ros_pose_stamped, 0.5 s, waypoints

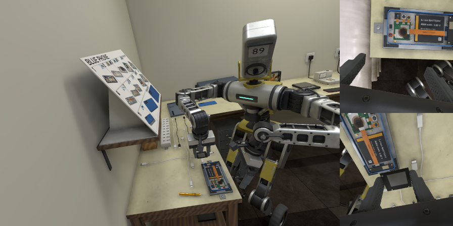R 465 -15 106, -12 -16 -98, 80 -60 0, 48. L 428 149 69, 25 -27 -93, -73 -69 0, 108. Base. Camera 899 425 612, -51 -75 -41, -77 62 -17
right_pose: {position: {x: 0.4652, y: -0.0152, z: 0.1062}, orientation: {x: 0.889, y: 0.446, z: -0.089, w: 0.045}}
right_gripper: {position: 0.0478}
left_pose: {position: {x: 0.4282, y: 0.1493, z: 0.0692}, orientation: {x: 0.901, y: -0.389, z: 0.174, w: 0.075}}
left_gripper: {position: 0.1083}
base: {forward: 0.0000, left: 0.0000, turn_left: 0.000}

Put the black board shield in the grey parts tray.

right_pose: {position: {x: 0.3897, y: -0.1876, z: 0.1026}, orientation: {x: 0.886, y: 0.451, z: -0.100, w: 0.049}}
right_gripper: {position: 0.0424}
left_pose: {position: {x: 0.4282, y: 0.1493, z: 0.0690}, orientation: {x: 0.902, y: -0.389, z: 0.173, w: 0.073}}
base: {forward: -0.0001, left: 0.0000, turn_left: 0.000}
